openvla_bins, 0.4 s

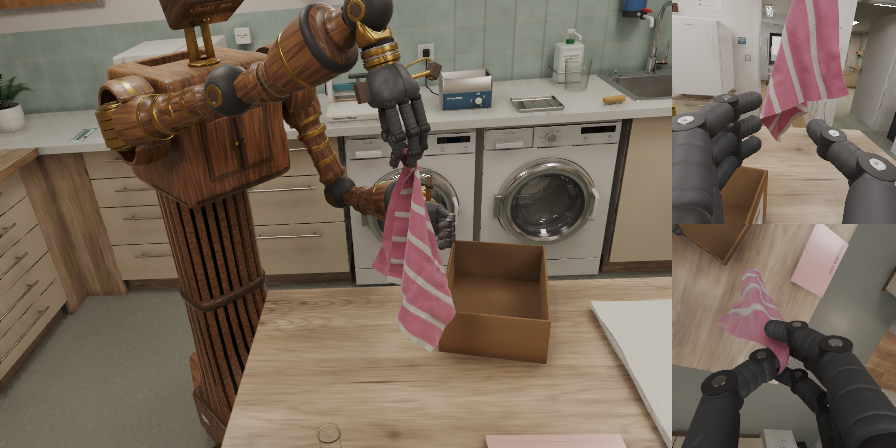R 115 -112 904, 28 93 23, 40 10 -91, 0, tips 0 -6 144, 23 -6 144, 0 9 150, -23 -7 144. L 197 24 1188, -13 35 -93, -99 2 15, 39, tips 0 30 145, 23 -28 147, 0 -28 147, -23 -28 147. Camera 827, -9 -88 -47

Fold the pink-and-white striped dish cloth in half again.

128 128 128 128 128 128 0 128 128 128 128 128 128 128 128 128 128 128 128 128 128 128 128 128 128 81 128 128 128 128 128 128 128 128 128 128 128 128
